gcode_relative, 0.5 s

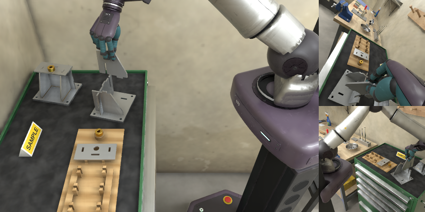R 404 -381 194, 5 1 -100, 63 77 5, 0, tips 15 37 124, 24 50 126, 6 51 125, -10 43 56, -22 42 51. Base. Camera 540 406 720, -26 -68 -69, -94 35 0

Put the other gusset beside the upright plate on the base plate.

G91 G1 X-1.3 Y0.3 Z-0.9
